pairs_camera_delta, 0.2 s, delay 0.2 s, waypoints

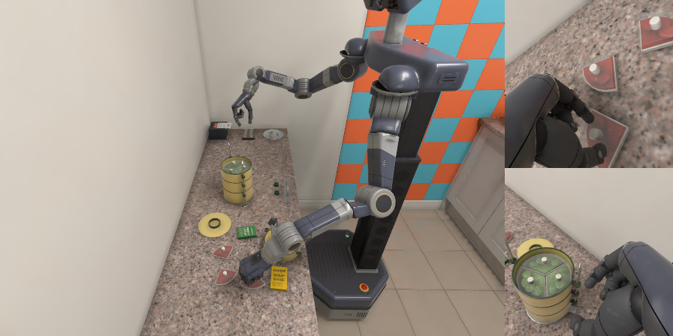R -37 -213 1242, 21 96 16, -91 26 -32, 22, tips 15 21 124, 15 72 125, 7 43 74, -10 40 66, -21 39 60. L -1 374 914, 3 81 59, 99 -10 10, 15, tips 15 -26 124, 15 -68 126, 7 -44 72, -10 -41 63, -22 -40 57. Base. Camera 872, -3 -81 -58

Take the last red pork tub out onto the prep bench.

R: position x=+0 y=+0 z=+1 grip=+1 thumb thumb_x=+0 thumb_y=+1 thumb_z=+0 index index_x=+0 index_y=+0 index_z=+0 middle middle_x=+0 middle_y=+0 middle_z=-1 ring ring_x=+0 ring_y=+0 ring_z=-1 little little_x=+0 little_y=+0 little_z=-1 | L: position x=-1 y=-24 z=-18 grip=-1 thumb thumb_x=+0 thumb_y=+1 thumb_z=+0 index index_x=+0 index_y=+1 index_z=+0 middle middle_x=+0 middle_y=+0 middle_z=+3 ring ring_x=+0 ring_y=+0 ring_z=+3 little little_x=+0 little_y=+0 little_z=+2 | base forward=+0 left=+0 turn_left=+0.0
